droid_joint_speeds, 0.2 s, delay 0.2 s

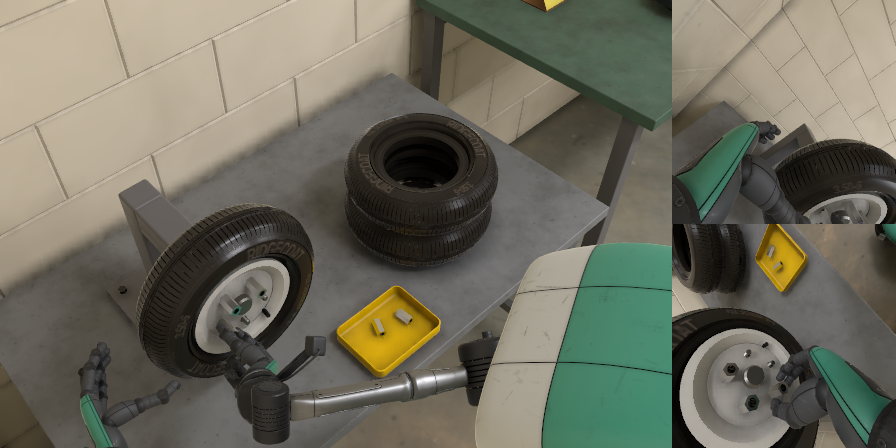R joints 43 -1 -56 84 155 95 46, 589 -6 257, 99 -16 -1, -8 -40 -91, 25, tips 15 27 124, 23 67 125, 6 66 125, -10 40 66, -22 40 59. L joints 29 13 -3 73 96 -44 10, 646 126 274, 19 -98 -1, -98 -19 1, 96, tips 15 21 118, 21 -115 119, 4 -115 120, -13 -116 117, -28 -113 96. Torso joints 267. Base. Camera 25 358 1208, 45 -50 -74, -77 -64 -4

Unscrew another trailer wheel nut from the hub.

[-0.28, 0.10, 0.25, 0.27, 0.25, -0.56, 0.45, 0.86, 0.000, 0.005, 0.000, 0.000, -0.013, 0.000, 0.000, -0.015, 0.000, 0.000, 0.000, 0.000, 0.000, 0.000, 0.000, 0.00, -0.01, 0.01, -0.03, 0.02, -0.01, -0.04, 0.00, 0.000, 0.000, 0.000, 0.000, 0.000, 0.000, 0.000, 0.000, 0.000, 0.000, 0.000, 0.000, 0.000, 0.000, 0.000, 0.006, 0.000, 0.000, 0.00]
